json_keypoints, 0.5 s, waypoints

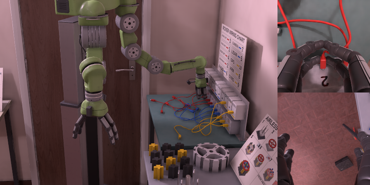R 296 -617 297, 0 0 -100, 100 7 0, 126, tips 18 -74 147, 18 74 147, -18 74 147, -18 -74 147. L 469 529 46, 5 18 -98, -43 89 14, 0, tips 18 4 145, 18 -5 145, -18 -12 146, -18 10 146. Base. Camera 847 -1629 918, -33 87 -37, 93 36 1
{"right": {"points": [296.5, -617.4, 417.1, 223.5, -622.3, 297.2, 369.2, -612.0, 297.0], "thumb": [18.4, -73.8, 146.7], "index": [18.4, 73.7, 146.7], "middle": [-18.4, 73.7, 146.7], "ring": [-18.4, -73.7, 146.7]}, "left": {"points": [462.9, 507.2, 164.3, 464.6, 537.6, 47.8, 473.2, 519.7, 45.0], "thumb": [18.1, 4.1, 144.7], "index": [18.4, -5.1, 145.0], "middle": [-18.4, -12.0, 146.1], "ring": [-18.4, 10.1, 145.9]}, "base": [0.0, 0.0, 0.000]}

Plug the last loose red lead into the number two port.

{"right": {"points": [296.8, -617.2, 417.1, 223.8, -622.1, 297.2, 369.5, -611.9, 297.1]}, "left": {"points": [469.7, 510.4, 166.6, 472.3, 541.2, 50.2, 480.9, 523.3, 47.4], "thumb": [18.2, -20.9, 127.7], "index": [18.4, 31.9, 117.0], "middle": [-18.4, 28.5, 118.1], "ring": [-18.4, -29.9, 117.0]}}
